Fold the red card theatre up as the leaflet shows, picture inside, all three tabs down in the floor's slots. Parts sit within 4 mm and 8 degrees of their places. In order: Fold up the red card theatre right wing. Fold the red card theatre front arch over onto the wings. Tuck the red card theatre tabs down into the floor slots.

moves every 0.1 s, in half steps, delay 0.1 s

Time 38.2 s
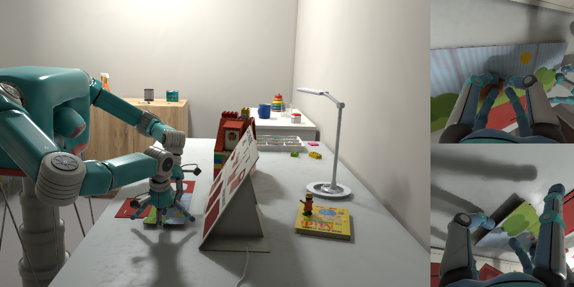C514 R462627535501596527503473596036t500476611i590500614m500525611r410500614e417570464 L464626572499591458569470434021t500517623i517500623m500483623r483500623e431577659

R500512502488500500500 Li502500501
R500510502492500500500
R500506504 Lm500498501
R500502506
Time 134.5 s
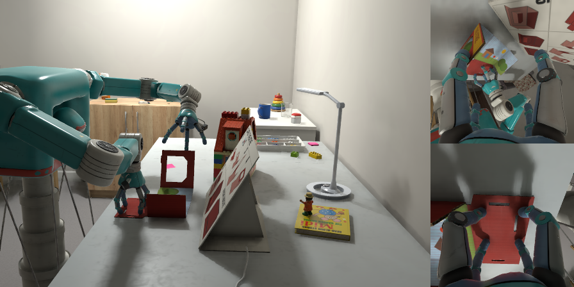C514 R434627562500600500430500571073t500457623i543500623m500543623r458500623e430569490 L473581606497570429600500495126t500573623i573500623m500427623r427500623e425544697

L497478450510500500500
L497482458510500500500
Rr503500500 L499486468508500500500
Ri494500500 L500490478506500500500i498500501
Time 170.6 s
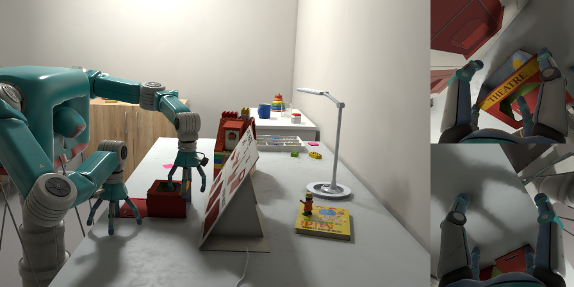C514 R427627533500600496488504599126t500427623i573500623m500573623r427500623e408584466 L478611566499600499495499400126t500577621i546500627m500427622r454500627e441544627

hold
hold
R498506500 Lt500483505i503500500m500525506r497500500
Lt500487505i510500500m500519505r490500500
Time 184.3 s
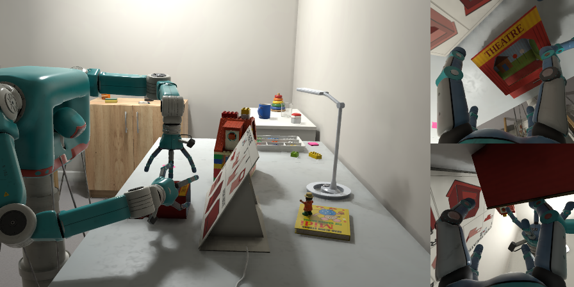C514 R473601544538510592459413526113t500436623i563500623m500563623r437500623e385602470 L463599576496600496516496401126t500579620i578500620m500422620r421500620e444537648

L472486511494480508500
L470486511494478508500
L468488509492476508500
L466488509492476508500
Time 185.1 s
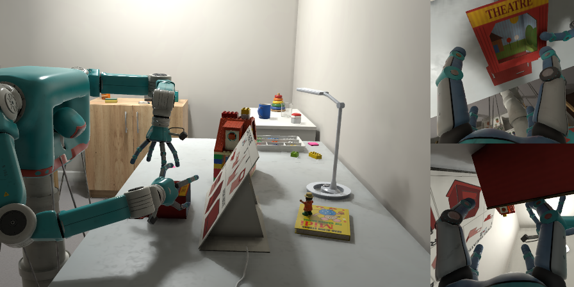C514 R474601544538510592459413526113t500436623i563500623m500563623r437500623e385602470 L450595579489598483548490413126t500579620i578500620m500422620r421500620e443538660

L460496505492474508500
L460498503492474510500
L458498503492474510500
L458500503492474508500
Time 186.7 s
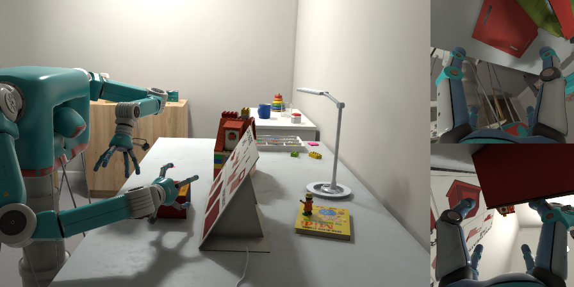C514 R473601544538510592459413526113t500436623i563500623m500563623r437500623e385602470 L416603578491586450597497476126t500579620i578500620m500421620r421500620e435558676

L474524492494480506500
L476524492494482506500e484540500
L478524494494482506500e482538502
Ri501500500 L482524494494484504500
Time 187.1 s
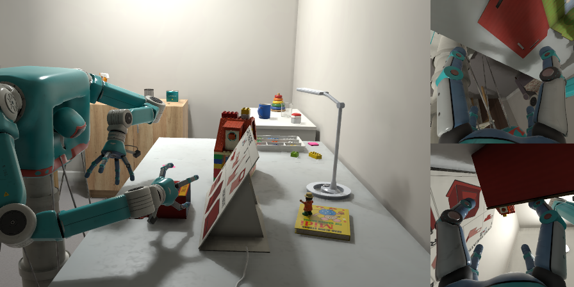C514 R473601544538510592459413526113t500436623i563500623m500563623r437500623e385602470 L411608577494584446599500489126t500579620i578500620m500421620r421500620e432565676

L484526494496486504500
L486526492496488504500
L488526492496488502500
L490526494498492502500
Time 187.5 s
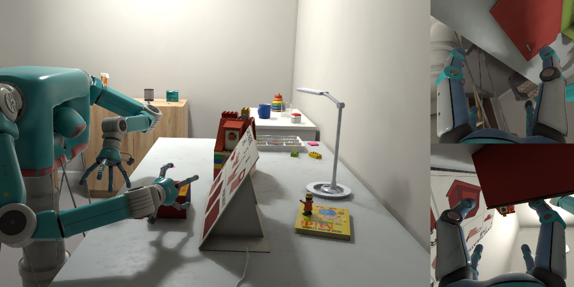C514 R474601544538510592459413526113t500436623i563500624m500563623r437500623e385602470 L408615575497581442600504501126t500579620i578500620m500421620r421500620e426576676

L492524496500496502500
Ri501500499 L494524494
L494522492
L496522494e492512496
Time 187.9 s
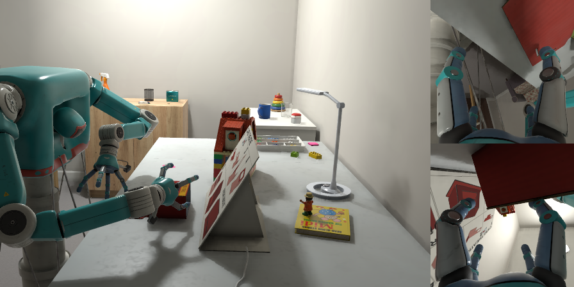C514 R473601544538510592459413526113t500436623i563500623m500563623r437500623e385602470 L406621574498581442600505504126t500579620i578500620m500421620r421500620e423581675

L496518494e494508498
L498510496e498504498
hold
hold
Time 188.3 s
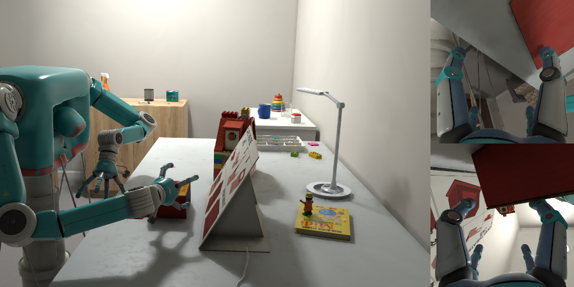C514 R473601544538510592459413526113t500436623i563500623m500563623r437500623e385602470 L406624573498581442600505504126t500579620i578500620m500421620r421500620e423582674

hold
L498502502
L498512500
L498518500
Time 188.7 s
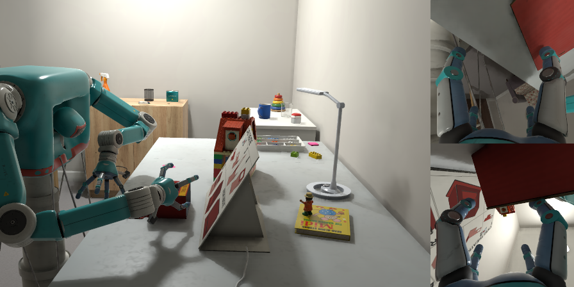C514 R473601544538510592459413526113t500436623i563500623m500563623r437500623e385602470 L406626573498581442600505504126t500579620i578500620m500421620r421500620e422582674

L498518500
Ri500500501 L498520500
L496520500
L498520502500498502500t500497501
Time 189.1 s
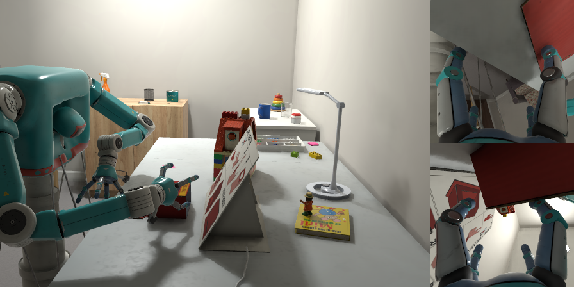C514 R473601544538510592459413526113t500436623i564500623m500563623r437500623e385602470 L405629572500581441600503503126t500583618i578500620m500421620r421500620e420585675

hold
L500510504t500493504
L498510504t500491505
Ri500500499 L498512504t500490505
L498514504t500489505
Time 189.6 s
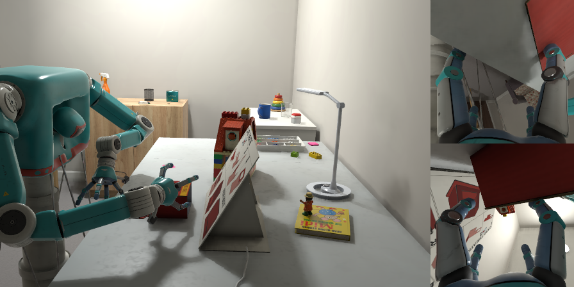C514 R473601544538510592459413526113t500436623i563500624m500563623r437500623e385602470 L406629572501580440600501504126t500584617i578500620m500421620r421500620e419586675

Lt500488506
Lt500487506
Lt500487506
L496516502t500486506
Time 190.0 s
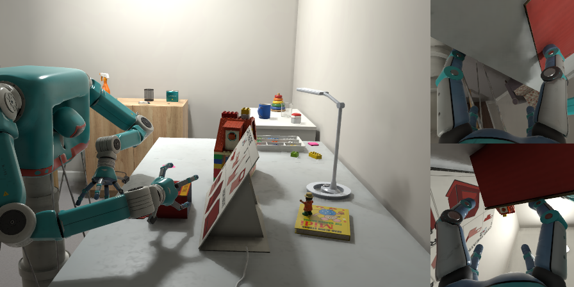C514 R473601544538510592459413526113t500436623i563500623m500563623r437500623e385602470 L406629572502580440600500504126t500583617i578500620m500421620r421500620e419586675

Ri501500500 Lt500485507
L496514502t500484507
Lt500483507
Lt500483507
Lt500482507
Lt500482507
L494516502t500481507
Ri501500500 Lt500481507
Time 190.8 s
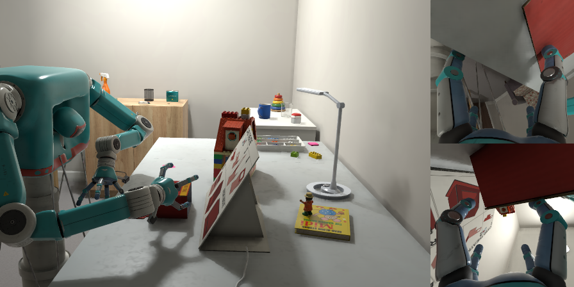C514 R473601544538510592459413526113t500436623i563500623m500563623r437500623e385602470 L406629572504580440600499505126t500581619i578500620m500421620r421500620e419586675

Lt500480507
hold
Lt500480507
L492516502t500480507
R500498500 Lt500479507
R502498500500498500500
R502498502500496500500
R502498504500494500500 Lt500478508
R502498504500492502500
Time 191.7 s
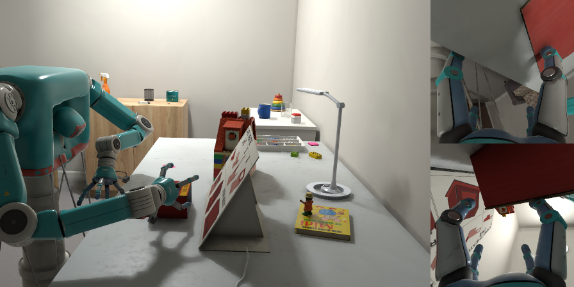C514 R474601545536510593458413525113t500436623i564500623m500563623r437500623e387602471 L407629572504580440600499505126t500580619i578500620m500421620r421500620e419586675

R504500504500490502500 L490514502
R504500504500490502500
R504498504500490502500 Lt500478507
R504500504500488502500
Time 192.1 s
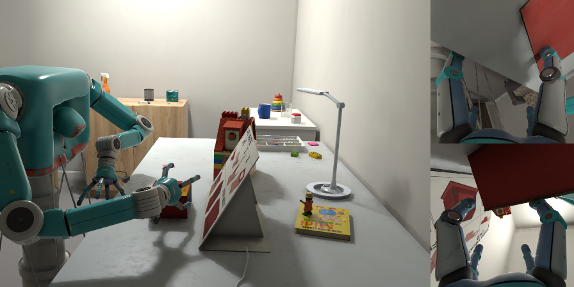C514 R474602546529510595458412522113t500436623i564500623m500563623r437500623e391600472 L407629573504580440600499505126t500580619i578500620m500421620r421500620e419586675

R504500504500488502500i499500500
R504498506500488502500 Lt500477507
R504498506500488502500
R504500506500488502500
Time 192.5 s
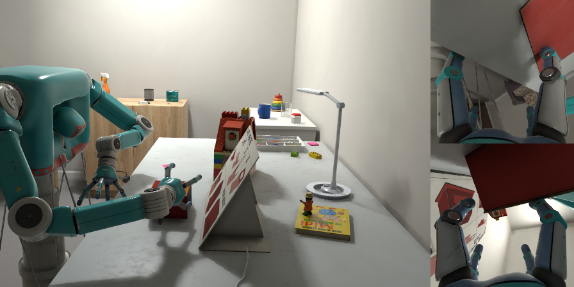C514 R475602547520510597457411518113t500436623i563500623m500563623r437500623e396598473 L407629573504580440600499505126t500579620i578500620m500421620r421500620e419586675

R502500506500488502500
R502500506500488502500 Lt500477507
R502498504500488502500i501500500
R502498504498488502500
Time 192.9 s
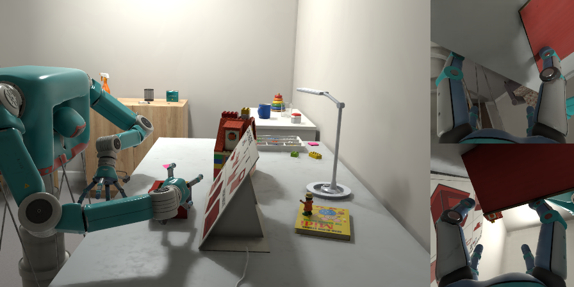C514 R476602548511510599458410514113t500436623i563500623m500563623r437500623e401596475 L407629573504580440600499505126t500579620i578500620m500421620r421500620e419586675

R502498504500490502500
R502498504500492502500
R502498504500492500500
R502498504500492500500
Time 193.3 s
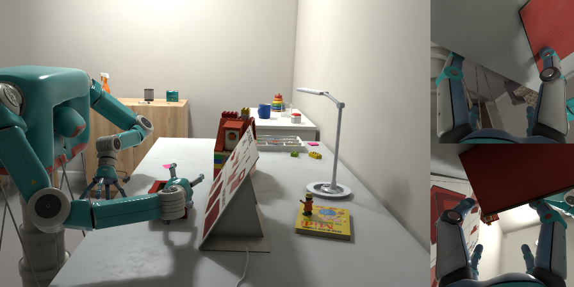C514 R476602549504511599458410511113t500436623i563500623m500563623r437500623e404595477 L407629573504580440600499505126t500579620i578500620m500421620r421500620e419586675

hold
hold
hold
R498498502
hold
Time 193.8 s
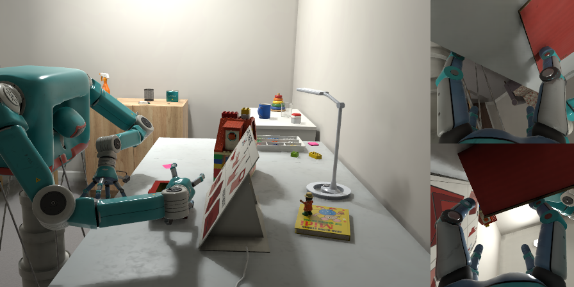C514 R476602549501511599458410510113t500436623i563500623m500563623r437500623e406594478 L407629573504580440600499505126t500579620i578500620m500421620r421500620e419586675

R498498502500502500500
R498496500500504500500
R498496500
R498498500500502500500
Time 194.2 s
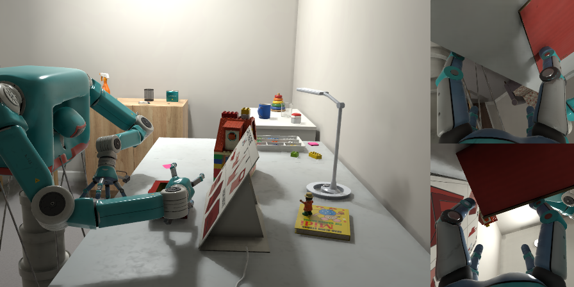C514 R476602550503511599458410511113t500436623i563500623m500563623r437500623e405594477 L407629573504580440600499505126t500579620i578500620m500421620r421500620e419586675

R496498502500502500500
R496498502500504500500
hold
R498498500500502500500
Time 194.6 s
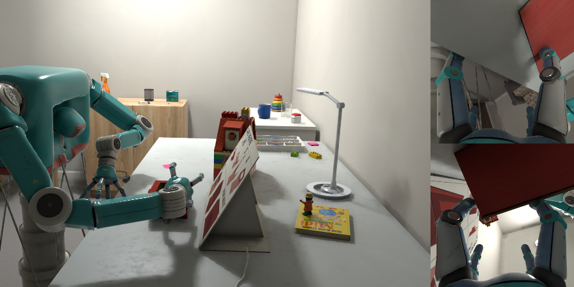C514 R476602550505511599459410512113t500436623i563500623m500563623r437500623e404595477 L407629573504580440600499505126t500579620i578500620m500421620r421500620e419586675

hold
R498498500
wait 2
R498498500 Lt500478507
R496498500
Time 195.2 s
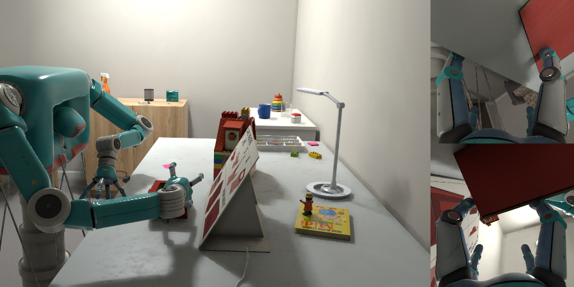C514 R476602550505511599459410512113t500436623i563500623m500563623r437500623e403595477 L407629573504580440600499505126t500579620i578500620m500421620r421500620e419586675

hold
R498500500
R498500500
R496498502
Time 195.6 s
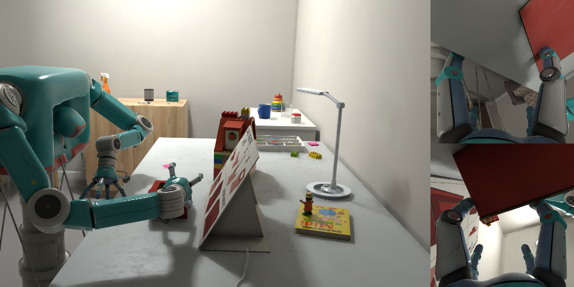C514 R475603550505511599459410512113t500436623i563500623m500563623r437500623e403595477 L407629573504580440600499505126t500579620i578500620m500421620r421500620e419586675

R496496500500502498500
R496496500500502496500
R494494500500500496500
R494492500500500494500e494506502 Lt500478507
